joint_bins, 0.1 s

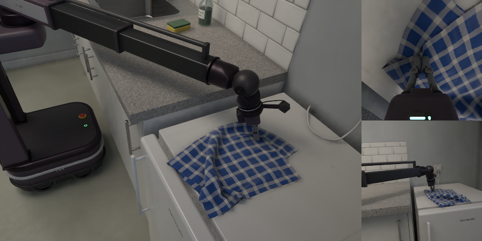R joints 61 311 311 9 -73 151, 645 -997 865, 27 -19 -94, -55 -83 1, 3. Torso joints 548. Camera 152 -1450 1473, 34 67 -66, 90 -43 3

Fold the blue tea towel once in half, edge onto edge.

128 126 126 130 132 127 19 129
